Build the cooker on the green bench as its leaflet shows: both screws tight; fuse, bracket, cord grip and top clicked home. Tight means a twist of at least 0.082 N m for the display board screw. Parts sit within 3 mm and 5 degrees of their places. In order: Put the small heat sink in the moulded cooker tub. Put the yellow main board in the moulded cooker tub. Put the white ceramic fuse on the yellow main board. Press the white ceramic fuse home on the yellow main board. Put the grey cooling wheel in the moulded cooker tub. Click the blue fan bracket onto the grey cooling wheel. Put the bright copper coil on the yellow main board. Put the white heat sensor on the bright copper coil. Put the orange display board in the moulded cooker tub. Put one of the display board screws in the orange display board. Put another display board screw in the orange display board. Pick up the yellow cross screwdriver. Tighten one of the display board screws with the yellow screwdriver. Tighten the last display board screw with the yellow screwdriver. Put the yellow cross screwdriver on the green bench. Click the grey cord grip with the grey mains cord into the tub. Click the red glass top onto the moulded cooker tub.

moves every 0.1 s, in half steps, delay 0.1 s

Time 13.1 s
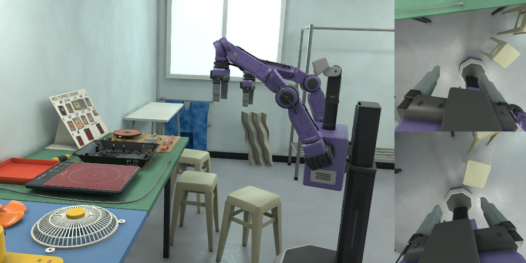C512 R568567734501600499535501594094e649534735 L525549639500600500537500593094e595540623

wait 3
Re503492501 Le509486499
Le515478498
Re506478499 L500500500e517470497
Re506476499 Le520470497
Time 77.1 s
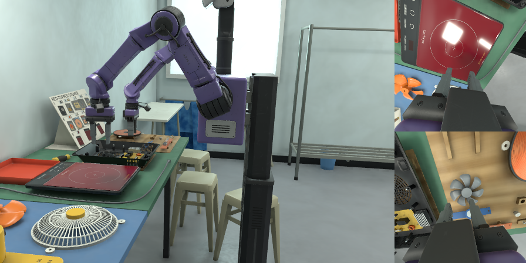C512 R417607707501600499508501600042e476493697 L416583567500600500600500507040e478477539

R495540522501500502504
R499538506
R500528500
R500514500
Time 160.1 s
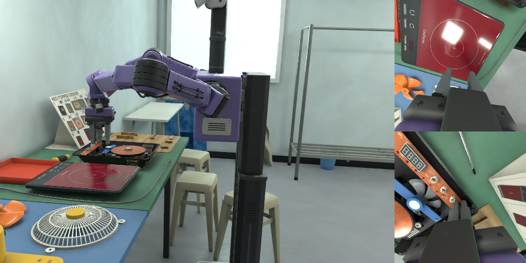C512 R380613678501600501421501561008e448508672 L416583567500600499600500507041e470516503

R499498503500640500500e502512461
R501498502500640500500
R501498502500640500500e502506477
R501498502500640500500
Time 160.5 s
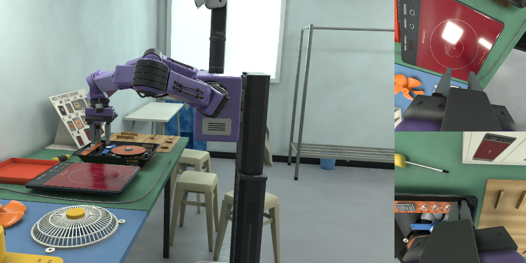C512 R380613679501600499497501600008e449510666 L416583567500600499600500507041e470516503

R503498501500640500500e501500497
R503498501500640500500e503496501
R502498499500640500500e500496504
R502498499498640501500e500498500
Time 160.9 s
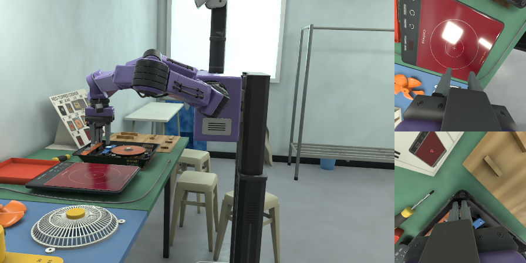C512 R380613680500600499575500566008e449511665 L416583567500600499600500507041e470516503

R502498499498640501500e501498502
R503498498500632500500
R502498499500594500500
R502498499500548500500
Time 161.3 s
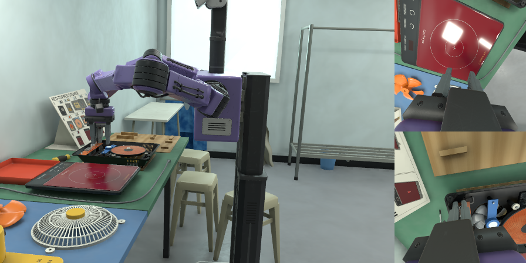C512 R381613680499600499599501486008e449511664 L416583567500600499600500507041e470516503

hold
hold
hold
R500498500500500500515
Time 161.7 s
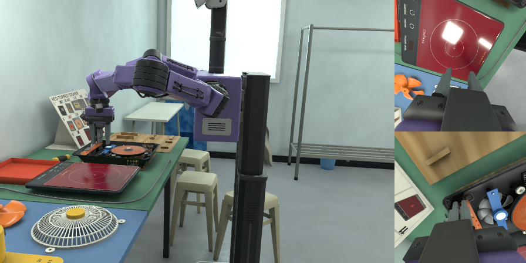C512 R381613679499600500594501466008e449511663 L416583567500600499600500507041e470516503

R500498500500500500506
hold
hold
hold
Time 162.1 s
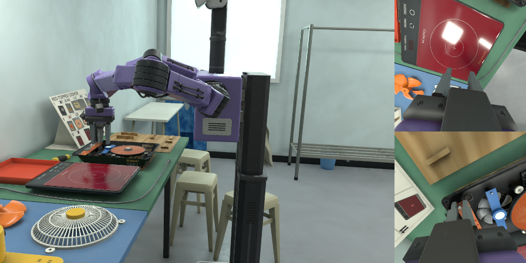C512 R381613679499600500594501466014e449511663 L416583567500600499600500507041e470516503

hold
hold
R502474499e507476515
R500446496500498500500e513460518
R501426490501490502500
